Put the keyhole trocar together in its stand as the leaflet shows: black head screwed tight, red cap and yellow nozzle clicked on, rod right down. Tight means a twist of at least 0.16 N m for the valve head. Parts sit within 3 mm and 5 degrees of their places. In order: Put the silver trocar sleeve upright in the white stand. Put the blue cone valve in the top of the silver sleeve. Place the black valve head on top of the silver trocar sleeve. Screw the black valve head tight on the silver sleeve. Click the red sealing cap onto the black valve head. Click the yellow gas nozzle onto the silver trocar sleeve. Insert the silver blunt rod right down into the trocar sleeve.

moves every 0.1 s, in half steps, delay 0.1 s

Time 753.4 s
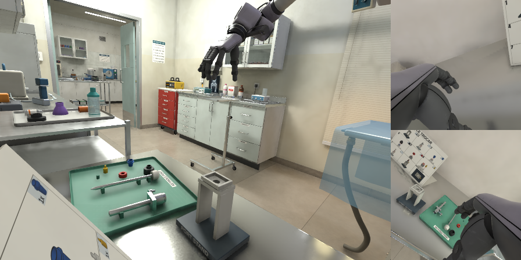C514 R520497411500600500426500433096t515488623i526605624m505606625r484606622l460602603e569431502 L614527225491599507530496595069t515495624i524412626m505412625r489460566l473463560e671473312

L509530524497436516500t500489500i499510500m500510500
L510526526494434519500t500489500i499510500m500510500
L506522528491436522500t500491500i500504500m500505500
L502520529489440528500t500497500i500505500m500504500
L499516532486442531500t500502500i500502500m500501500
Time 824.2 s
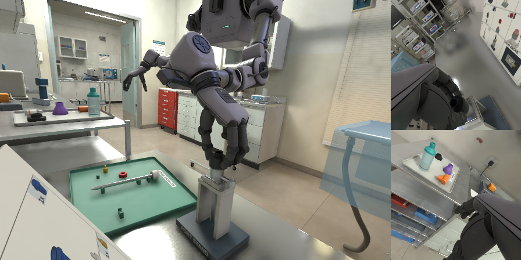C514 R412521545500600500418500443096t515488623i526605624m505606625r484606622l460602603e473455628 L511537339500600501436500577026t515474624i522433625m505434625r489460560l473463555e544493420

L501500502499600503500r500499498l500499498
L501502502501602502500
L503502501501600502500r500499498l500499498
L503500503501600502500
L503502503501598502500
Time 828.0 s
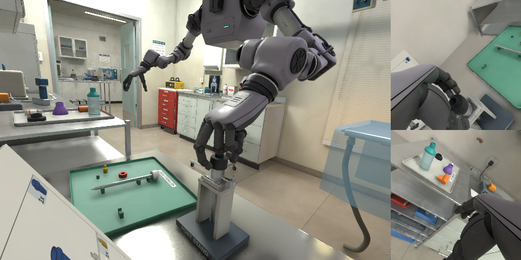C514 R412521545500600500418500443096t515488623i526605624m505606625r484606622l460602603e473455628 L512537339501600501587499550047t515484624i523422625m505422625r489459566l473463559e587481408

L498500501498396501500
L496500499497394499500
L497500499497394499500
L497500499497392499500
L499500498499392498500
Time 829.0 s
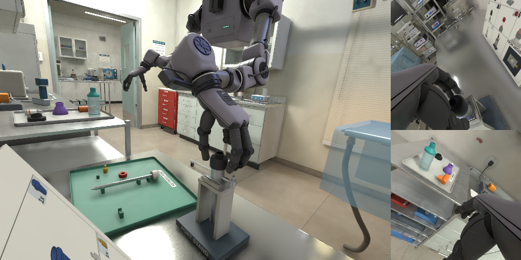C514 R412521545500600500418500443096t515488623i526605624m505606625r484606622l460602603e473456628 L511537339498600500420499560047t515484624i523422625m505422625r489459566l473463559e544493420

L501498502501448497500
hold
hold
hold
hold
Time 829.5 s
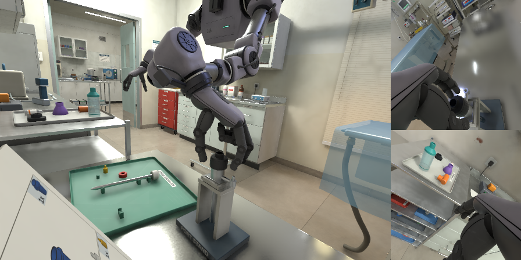C514 R412521545500600500418500443096t515488623i526605624m505606625r484606622l460602603e473455628 L511537339500600500405500533047t515484624i523422625m505422625r489459566l473463559e533486415

Lt500497500i500504500m500504500
Lt500496500i500505500m500505500
Lt500496500i500505500m500505500
Lt500496500i500505500m500505500
Lt500497500i500505500m500505500
Lt500496500i500505500m500505500
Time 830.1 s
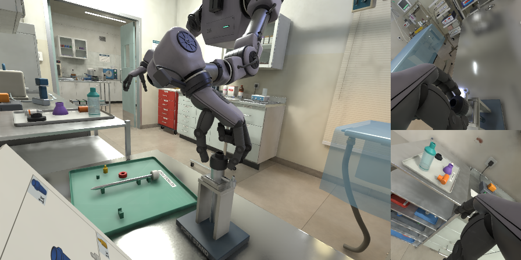C514 R412521545500600500418500443096t515488623i526605624m505606625r484606622l460602603e473455628 L511537339500600500405500533036t515480624i523428625m505428625r489459566l473463559e533486415

Lt500496500i500505500m500505500
Lt500496500i500501500m500505500
Lt501492499i500504499m500504499
Lt502476493i499512496m500510495r500500498l500499498
L500500500500506500500t504463485i499519494m500517492r500500497l500500497
L500500500500518500500t504462484i498519494m500518492r500500497
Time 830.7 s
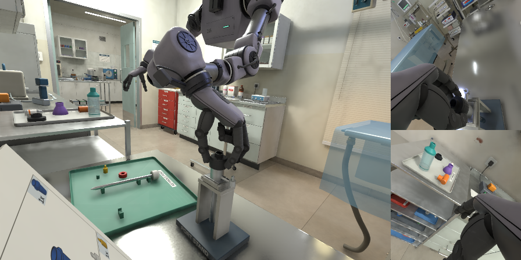C514 R412521545500600500418500443096t515488623i526605624m505606625r484606622l460602603e473455628 L511537339500600500406500533027t515475624i522433625m505433625r489459565l473462558e533486415

L500500500500542500500t504462484i498521493m500520492r500500497l500500498
L501500502500566500500t502470489i499517495m500516494r500500497l500500498
L501502504500584500500t502472490i499516495r500500497l500500498
L501502502500594500500t503467487i499518494m500517492r500499497l500500498
L501502502501602502500t504464484i498520493m500519491r500499497l500499498
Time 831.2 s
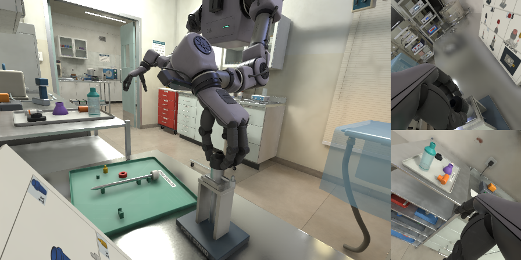C514 R412521545500600500418500443096t515488623i526605624m505606625r484606622l460602603e473455628 L511537339500600500437500577026t515475624i522433625m505433625r488459560l473463555e545493421

L501502504501604502500t504462484i498521493m500520491l500499498
L501502504501604502500r500499498l500499498
L501504504501602502500
L504504505501602502500
L504504505501602502500l500499499
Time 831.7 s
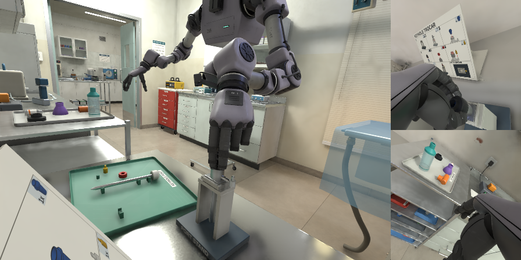C514 R412521545500600500418500443096t515488623i526605624m505606625r484606622l460602603e473455628 L511537339501600500536500593026t515474624i522433625m505433625r488458556l473461552e577493420

L506506504501602502500
L506508504503602501500
L508508504504600501500
L508508504504600501500
L508508504503592501500
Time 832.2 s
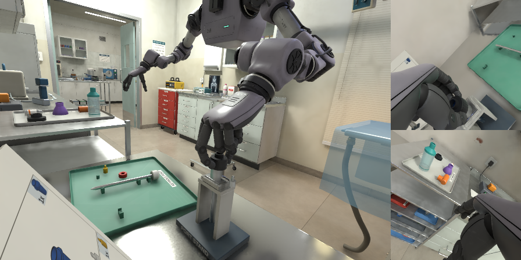C514 R412521545500600500418500443096t515488623i526605624m505606625r484606622l460602603e473455628 L511537340501600499594499534026t515474624i522433625m505433625r488458556l472460551e587482409

L508510504502580499500
L508510504502568499500
L506510504504554499500t500463484l500499500
L506510504504544499500
L506510504504536499500t498464484
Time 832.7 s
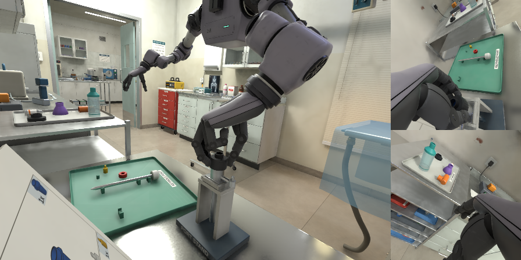C514 R412521545500600500418500443096t515488623i526605624m505606625r484606622l460602603e473456628 L511537339500600499596500472025t520474624i522433626m505433625r488458556l472460551e575477400

L507510506504524499500
hold
L508508510501504497500t497463484i498523492m500518492
hold
hold
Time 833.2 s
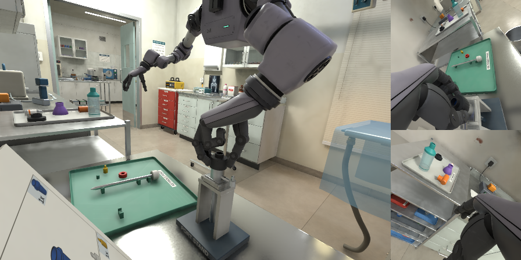C514 R412521545500600500418500443096t515488623i526605624m505606625r484606622l460602603e473455628 L511537339499600499591501460025t519474624i522432626m505434625r488458556l472459551e569476397

L505510509
L505506507t497480494i499512497m500509497
L506502504t501500500i500501500m500501500
L505500502t500501500i500499500m500499500
hold
Lt499500500m500499500
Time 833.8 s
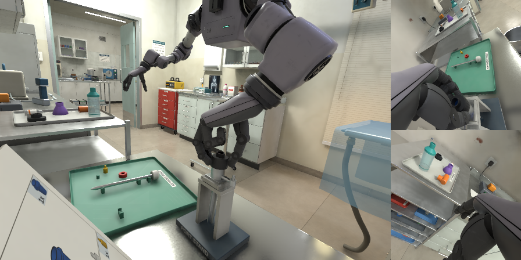C514 R412521545500600500418500443096t515488623i526605624m505606625r484606622l460602603e473455628 L512537339499600500591500459029t520476624i522430626m505433625r488458556l472459551e568475397

Li500499500m500499500
L501494502t499504500i500496500m500495500
L501480502t497508499i501492499m500490500r500502505l500502504
L501466502t497508500m500489500r500503506l500501504
L502456499t497504500i500497500m500494500r500502506l500501504
L499462498m500499500r500500505l500501504
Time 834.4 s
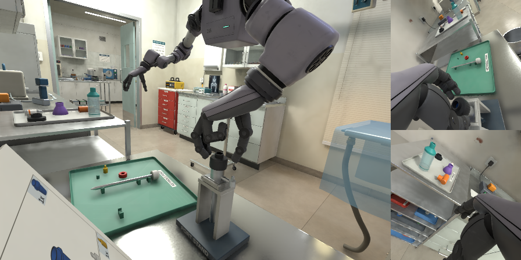C514 R412521545500600500418500443096t515488623i526605624m505606625r484606622l460602603e473455628 L512533339500600500591500459045t517483624i523423625m505423625r489460560l473461554e570475397

Lm500502500l500501504
L500496500r500500502l500501503
Lr500500501
hold
L488494509t499497500i500504499m500503500
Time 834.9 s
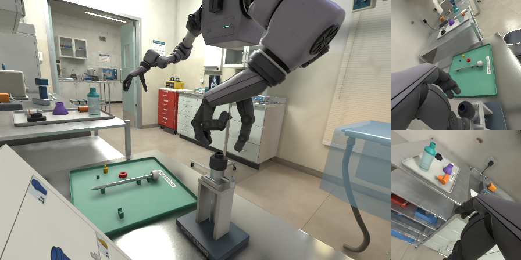C514 R412521545500600500418500443096t515488623i526605624m505606625r484606622l460602603e473455628 L512528339500600500591500459046t516484624i523423626m505423625r489460565l473462559e572473396

L471482526500498500500t500496500i500503500m500502500
L443482548500494500500t501484497i499509498m500507498r500500498l500500499
L416494573500490500500t500499500i500502500m500502500r500500501l500500501
L398510588502488499500t500495500i500503500m500503500r500500501l500500501
L396524587500486500500t499505501i500497501m500499501
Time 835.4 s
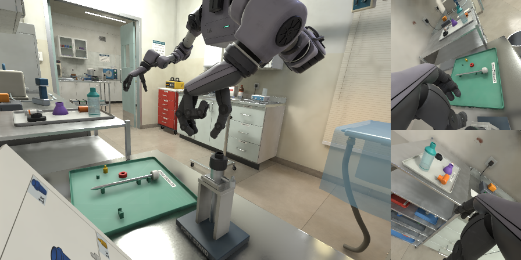C514 R412521545500600500418500443096t515488623i526605624m505606625r484606622l460602603e473455628 L500525349500600500593500462030t516474623i523430624m505428624r489460565l473462559e572478400

L402534581500486500500
L407546579500486500500
L409558576500484500500
L410566573500484500500
L410572573498486501500
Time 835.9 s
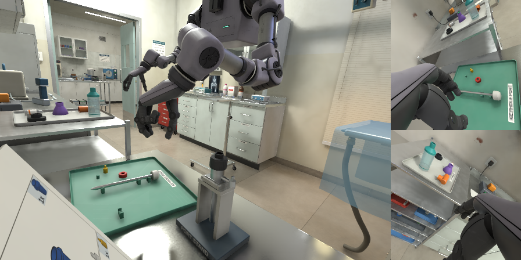C514 R412521545500600500418500443096t515488623i526605624m505606625r484606622l460602603e473456628 L474536371501600501597499476036t515479624i523427625m505428625r489460566l473462560e552494420

L412576573498486501500
L422578567498488501500
L432584559498490501500
L450572544498492501500
L465556532
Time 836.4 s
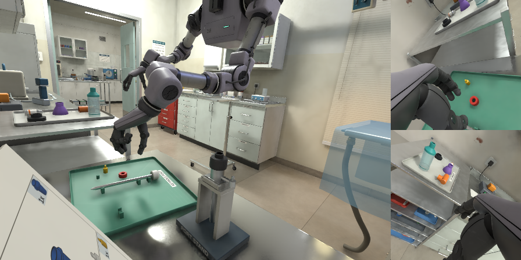C514 R412521545500600500418500443096t515488623i526605624m505606625r484606622l460602603e473456628 L451557390501600501599500488036t515479624i523427625m505428625r489460566l473462560e532497439

L482532515498498501500
L493516505
hold
hold
L494522496
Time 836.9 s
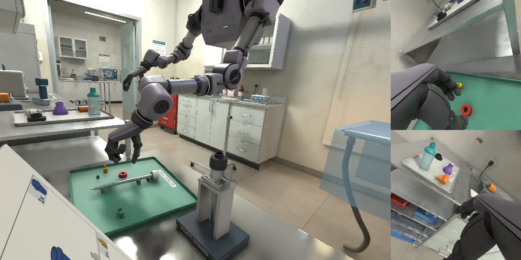C514 R412521545500600500418500443096t515488623i526605624m505606625r484606622l460602603e473455628 L446565394501600500600499490036t515479624i523427625m505428625r489460566l473462560e527496442

L489542493
L492542495
L497538497
L500530500
L500518500
